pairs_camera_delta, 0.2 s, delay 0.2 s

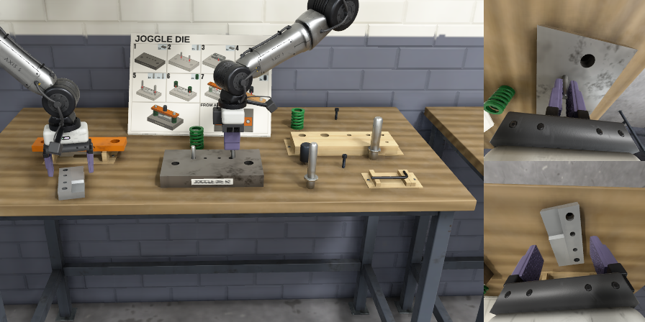R -405 14 1273, -2 90 44, -97 10 -23, 80. L -26 -45 1362, -2 90 44, 7 44 -90, 11. Base. Camera 636, 2 -90 -44

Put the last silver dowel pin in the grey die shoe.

R: position x=+0 y=+0 z=+0 | L: position x=+4 y=+4 z=-1 rotation rx=+0.2 ry=+0.2 rz=-0.4 grip=-11 | base forward=+0 left=+0 turn_left=+0.0
